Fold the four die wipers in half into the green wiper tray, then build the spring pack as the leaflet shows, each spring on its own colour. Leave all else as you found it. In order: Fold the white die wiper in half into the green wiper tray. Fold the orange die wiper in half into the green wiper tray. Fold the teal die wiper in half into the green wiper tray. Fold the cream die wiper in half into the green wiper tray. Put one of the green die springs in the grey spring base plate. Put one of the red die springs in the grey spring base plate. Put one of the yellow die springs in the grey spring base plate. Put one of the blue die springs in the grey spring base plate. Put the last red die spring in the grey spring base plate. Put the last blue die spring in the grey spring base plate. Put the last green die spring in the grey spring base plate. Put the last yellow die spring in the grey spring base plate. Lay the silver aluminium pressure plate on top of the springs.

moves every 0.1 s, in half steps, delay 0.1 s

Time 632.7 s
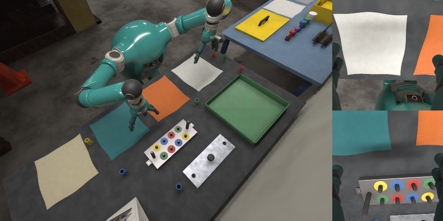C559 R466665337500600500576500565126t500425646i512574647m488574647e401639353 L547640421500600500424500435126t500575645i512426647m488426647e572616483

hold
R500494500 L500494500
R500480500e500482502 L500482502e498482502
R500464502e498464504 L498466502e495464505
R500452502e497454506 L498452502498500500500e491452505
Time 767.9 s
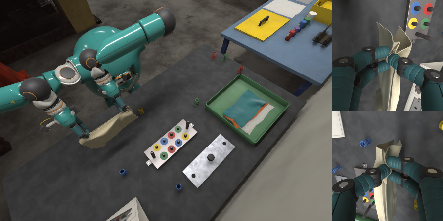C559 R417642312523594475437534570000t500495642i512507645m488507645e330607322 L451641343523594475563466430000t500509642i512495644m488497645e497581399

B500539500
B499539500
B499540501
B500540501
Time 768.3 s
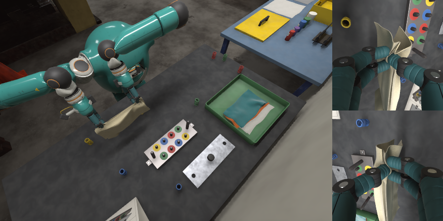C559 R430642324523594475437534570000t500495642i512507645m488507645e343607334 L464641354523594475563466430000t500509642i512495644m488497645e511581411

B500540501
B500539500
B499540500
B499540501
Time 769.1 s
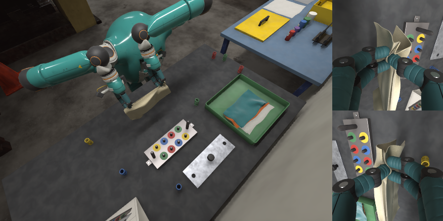C559 R455642345523594475437534570000t500495642i512507645m488507645e370607356 L489642375523594475563466430000t500509642i512495644m488497645e537581434

B499536501
B499535501
B500534500
B500533500
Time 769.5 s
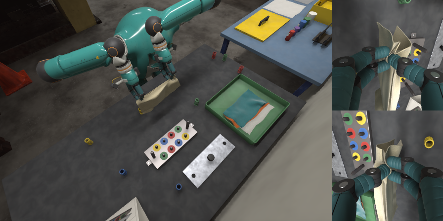C559 R467641355523594475437534570000t500495642i512507645m488507645e382607366 L501641386523594475563466430000t500509642i512495644m488497645e549581444

B500531501
B500530501
B499528500
B499527500
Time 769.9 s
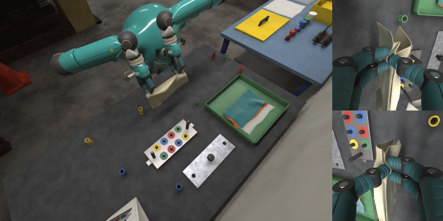C559 R477642364523594475437534569000t500495642i512507645m488507645e392607375 L511642395523594475563466430000t500509642i512495644m488497645e559581453

B500525500
B500523501
B500520501
B500519500
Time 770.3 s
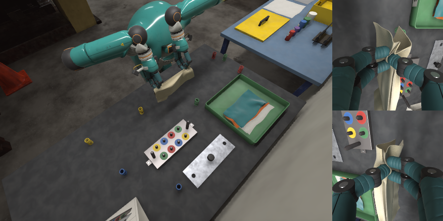C559 R486642372523594475436534569000t500495642i512507645m488507645e400607381 L520641402523594475563466431000t500509642i512495644m488497645e566581460

B500517500
B500515500
B500512500
B499510500
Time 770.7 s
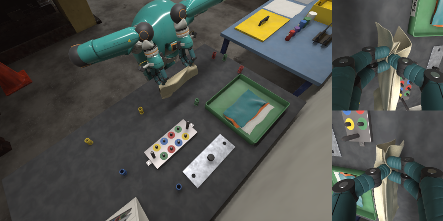C559 R491641375523594475437534569000t500495642i512507645m488507645e405607386 L524641406523594475563466431000t500509642i512495644m488497645e571581464

B499508500
B500506500
B500504500
hold
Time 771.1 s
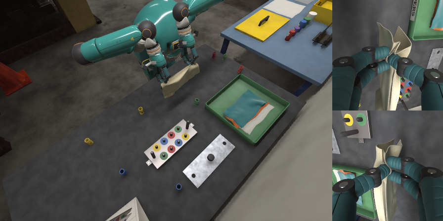C559 R492642377523594475437534569000t500495642i512507645m488507645e407607388 L526641408523594475563466431000t500509642i512495644m488497645e573581466

hold
hold
R500500500500500500500 L500500500500500500500
hold
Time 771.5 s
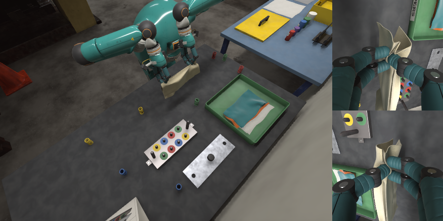C559 R492641377524594475436534569000t500495642i512507645m488507645e407607388 L526641408523594475563466430000t500509642i512495644m488497645e573581466

R508502501 L508500503
R520502504498500498500 L521502507498500498500
R537502508496500498500 L539502509496500498500
R553502512494502497500 L555502510496500496500
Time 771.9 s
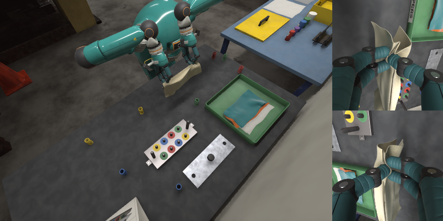C559 R497642379525593474437536569000t500495642i512507645m488507645e413611382 L530641409524593473563464431000t500509642i512495644m488497645e577581468

R567502512495502495500 L569504514496500496500
R575502515495502495500 L579504515495500495500
R579502515493502495500e597512463 L581500513495500493500
R581502511493500493500e585498478 L581500511495500493500
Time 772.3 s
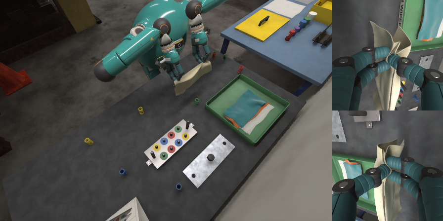C559 R515642382528591469439542567000t500495642i512507645m488507645e434618371 L549641412528591469561458432000t500509642i512495644m488497645e588582476

R578502507493500493500e574490486 L580502507493500493500
R576502505493502493500e568490490 L578504503493500493500
R574498501493502493500e565490494 L577500499493500493500
R573502496495500493500e567502496 L573500494495500493500
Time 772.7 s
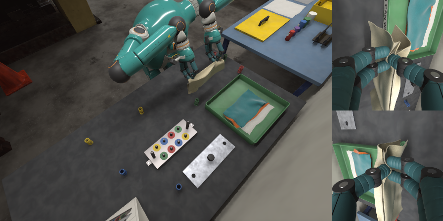C559 R531642383532588465441548565000t500495642i512507645m488507645e450616369 L565642412532588464558452435000t500509642i512495644m488497645e598584485

R569502492493500493500 L570498490495500493500
R568504488493500493500 L568498488493500495500
R566502484493500493500 L566498486493500495500
R565502481493502493500 L565502481493500493500
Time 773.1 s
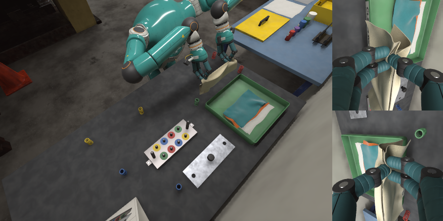C559 R544642381536585461443553563000t500495642i512507645m488507645e463617369 L578641410535585460556447437000t500509642i512495644m488497645e604587492

R561502477493502493500 L561504477493500493500e514510516
R562502473491500491500 L559502475491500493500
R564502469491500491500 L562502473491500491500
R566504465491500491500 L566504469491500491500
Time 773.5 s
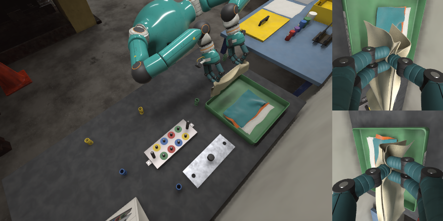C559 R558642375540581456447559561000t500495642i512507645m488507645e472619370 L592642404540580456553440440000t500509642i512495644m488497645e608590494

R567506463491500491500 L567506463491500493500
R567508461491500491500 L567508461491500493500
R565510457489500491500 L565510459491500491500e507516495
R564514455489500491500 L561508457489500491500e503514490
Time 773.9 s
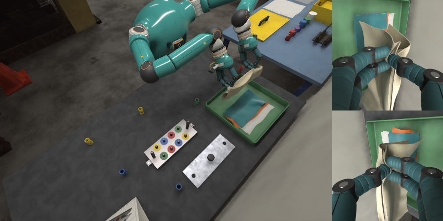C559 R573643367544575451450566556000t500495642i512507645m488507645e480621372 L607643396544575451550434444000t500509642i512495644m488497645e610595494

R560516453491500491500e529526507 L558510454489500491500
R556518450491500491500 L556516454491500493500
R552516448491500491500 L554518452491500493500
R548518449491500493500 L548516451491500493500
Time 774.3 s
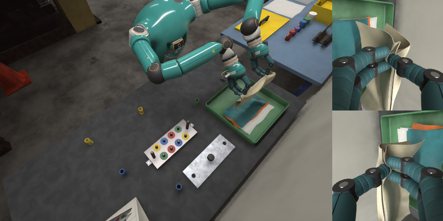C559 R587647355549568446455573552000t500495642i512507645m488507645e487625374 L621647384549568445545427449000t500508642i512495644m488497645e610600490

R546526449491500493500 L542522451493500493500
R542532449493500493500 L540530450493500495500
R538538450495500495500 L536536452493500495500e490528467
R535540456495500495500 L533538456495500495500
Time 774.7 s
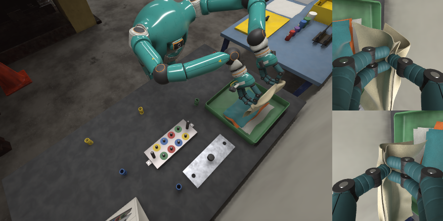C559 R596653345551564443458577548000t500495642i512507645m488507645e492630376 L630653374551564442542423452000t500508642i512495644m488497645e609606483

R528534465495500495500 L526534465494500497500
R521526474 L519526472496500498500
R512520485 L512518483
R500514496 L502512496
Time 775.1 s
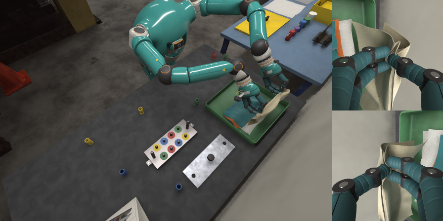C559 R600658340552562442459578547000t500495642i512507645m488507645e496633378 L634658369552562442541422453000t500508642i512495644m488497645e607611478

R493512505 L493508507
R491512511 L488510513
R488516513502500502500 L488516515502500502500
R488518515 L488518517
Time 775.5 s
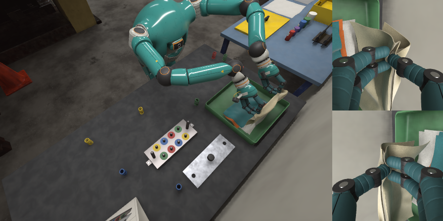C559 R598661342552563442458578547000t500495642i512507645m488507645e494634377 L632661371552562442541422453000t500508642i512495644m488497645e608612479

R486518516504500502500 L486518516504500502500
R484516518504500502500 L486518518504500504500
R484514516504500502500 L484516518504500504500
R484516516505500505500 L484518516505500505500
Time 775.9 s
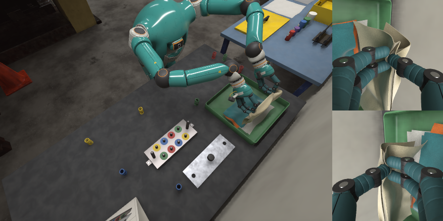C559 R595665346551565444457576549000t500495642i512507645m488507645e492636376 L628665375550565443543424451000t500508642i512495644m488497645e610612482

R482516516505500505500 L484518516
R482516518504500504500 L486516518504500502500
R484516518504500504500 L486514518505500505500
R486518518506500503500 L486514518505500505500e503494506
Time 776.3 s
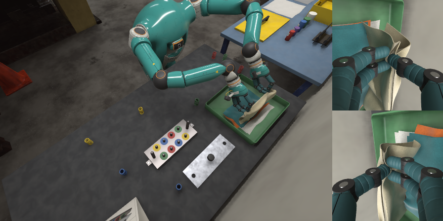C559 R591668350548569446455573551000t500495642i512507645m488507645e489637375 L625668379548568445545427449000t500508642i512495644m488497645e611612483

R486518516506500503500 L486516518505500505500e503494506
R486518516504500504500 L486518518e505500507
R486520516505500505500 L488522519505500505500e505504505
R486518516505500505500 L486520516505500505500e504502504
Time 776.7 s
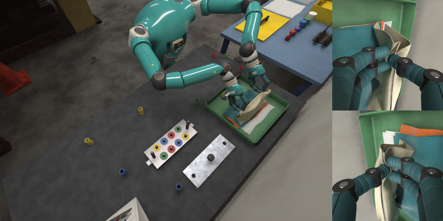C559 R588673354547572448453570554000t500495642i512507645m488507645e487639374 L622673383546572448547430446000t500508642i512495644m488497645e612612485

R486518516505500505500 L486518515505500505500e502500502
R486522516505500505500 L486520516505500505500
R488520517505500505500 L488520517505500505500
R488520515504500504500 L488520515504498504500
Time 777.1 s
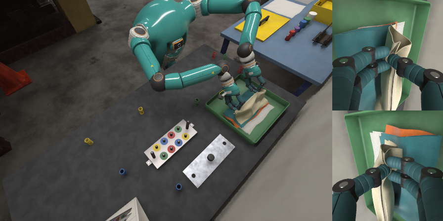C559 R585677358544575451450566557000t500495642i512507645m488507645e486640374 L619677387544575451549434443000t500508642i512495644m488497645e612613485

R486520515504500504500 L488520515504498504500
R486520515504500504500 L488520515504500502500
R486520515504500502500 L488520515504500502500
R486520515504500502500 L488518513504500502500
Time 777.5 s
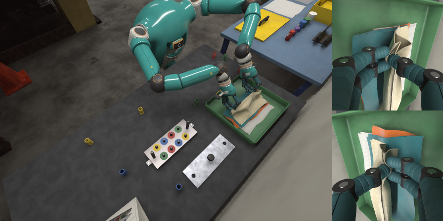C559 R582682361542578454448563558000t500495642i512507645m488507645e485642373 L616682390542578453552437442000t500508642i512495644m488497645e613614486

R489516511 L491516511
R493512507i500481491 L493512509502500502500
R498508504502500500500 L497508506
R498504502
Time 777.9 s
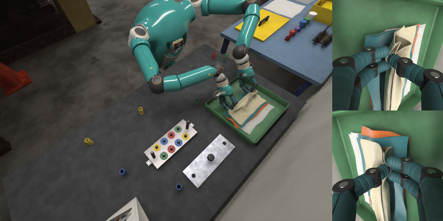C559 R581684363542579454448562559000t500495642i512506645m488507645e484643373 L614684392541579454552438441000t500508642i512495644m488497645e613615487

hold
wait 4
L502500502
hold
hold
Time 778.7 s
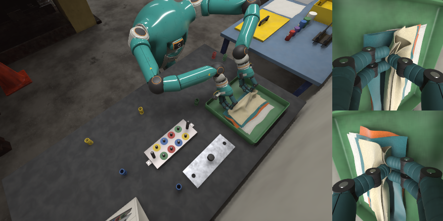C559 R580684363542579455448562559000t500495642i512506645m488507645e484643373 L614684392541579454552438441000t500508642i512495644m488497645e614615487

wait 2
L500500502
R498500502500500502500 L498500504
R496500504 L495498505
R495498505 L495498507502500502500
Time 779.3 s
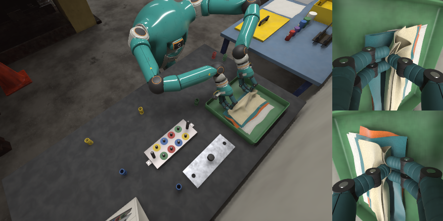C559 R580684364541579455447561559000t500495642i512506645m488507645e484643373 L614684393541579454552438441000t500508642i512495644m488497645e614615487

R493498505502502502500 L495498509
R493498505 L493498511
R495500505 L493500511
R493500505 L495500509502500502500
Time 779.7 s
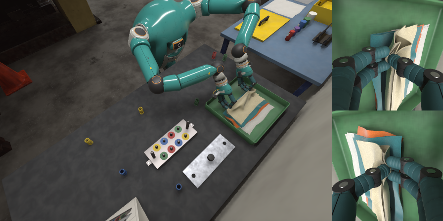C559 R579684365540580455447560560000t500495642i512506645m488507645e483643373 L612684395540579454553439441000t500508642i512495644m488497645e614614488

R493500505502500502500 L495500509
R493500505 L493498509
R493500505 L493500509502500502500
R493500505 L493500509
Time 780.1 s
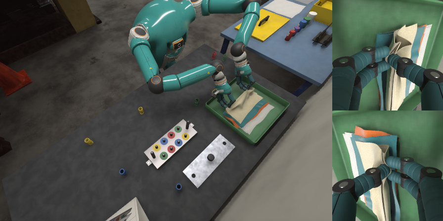C559 R578684366540580456446559560000t500495642i512506645m488507645e483643373 L611684397539581455553441440000t500508642i512495644m488497645e615614489

R495500505 L495500507
R498500504502500502500
R498500502 L500500502
hold
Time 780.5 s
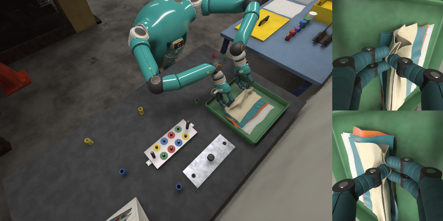C559 R577684367539581456446558560000t500495642i512506645m488507645e483643373 L610684398538581455554441440000t500508642i512495644m488497645e615614490

hold
Lt500479488
Rt500515492i500487494m500487494 Lt500485493i500509496m500514493
Rt500502499i500498499m500497499 L500500502t500496499i500500501m500501498e500492500
Rt500492503i500505502m500505502 Lt500504503i500493503m500492501
Rt500491503i500506501m500506501 L500498500t500506503i500493502m500490501
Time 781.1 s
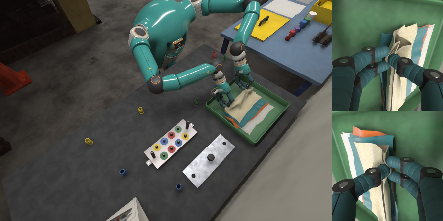C559 R577684367539581456446558560000t500494643i512507645m488507645e483643373 L610684398538581455554441439000t500509643i512494645m488496646e615613490

Rt500491503i500507501m500506501 Lt500506503i500493502m500490501
R502498500t500493502i500506501m500506501 Lt500506502i500494501m500492501
R502496500t500495500i500506500m500505500 L498498498t500505500i500494500m500494500
Ri500504500m500504500 L498496498i500496500m500497500
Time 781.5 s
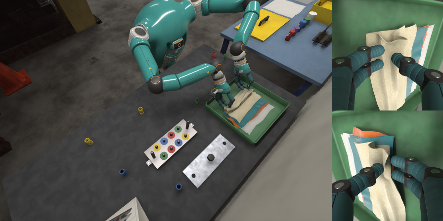C559 R577684367539581456446558560013t500484646i512514647m488514647e483643373 L610683398538581455554441440013t500515646i512486647m488485647e615613490

R500496502t500494500i500506500m500506500 L500494500t500506500i500494500m500495500
R500494502t500495500 L500494502t500505500
R497492506 L495494505m500496500
R493494509 L491494509
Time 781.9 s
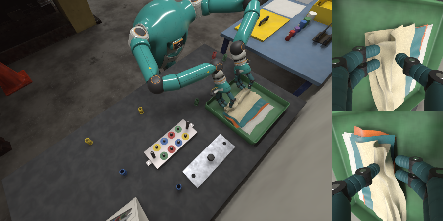C559 R577682368539581456446558560025t500478646i512520647m488520647e483642373 L609682398538581455554441440025t500522646i512480647m488480647e615612490

R488490513 L488490513
R486486515 L486486515
R488480515 L488480515
R486476515i500501500m500501500 L488476515i500499500
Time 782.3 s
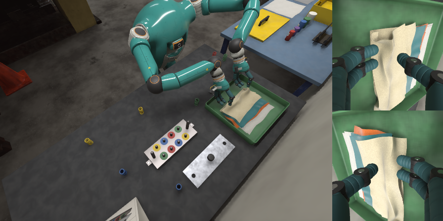C559 R574680370539581456446559560026t500477646i512521647m488521647e481641372 L607680401538581455554441440026t500522645i512479647m488479647e615610492

R484468518504502502500 L488468515504500502500
R482462518507502507500 L488464515509502507500t500501500m500499500
R482460518509502507500 L490460517511502507500
R482458518511500507500t500499500i500501500m500501500 L490458517509500507500i500499500e495472511
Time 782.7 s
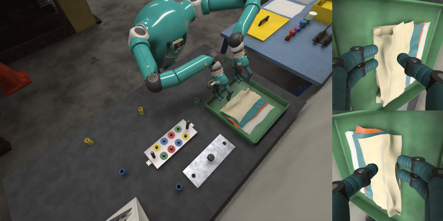C559 R571673374536584459445555563027t500477646i512522647m488522647e481636372 L604673404535584458555445437027t500523645i512478647m488478647e615606495

R480458520511500509500 L488458517509500507500e495472511
R482462518509502509500 L490462515509502507500e495476509
R491476511 L495476509507502505500
hold
